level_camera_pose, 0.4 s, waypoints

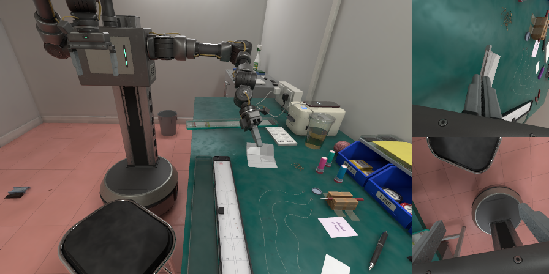R -366 133 691, 0 100 0, -100 0 -3, 110. L 218 384 657, 27 70 -66, 2 -69 -72, 2. Camera 1182, 1 48 88, 100 -3 0
R408533423500600500400500497110 L555596414527570434502431428002

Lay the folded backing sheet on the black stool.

L555576414527570434502431428000
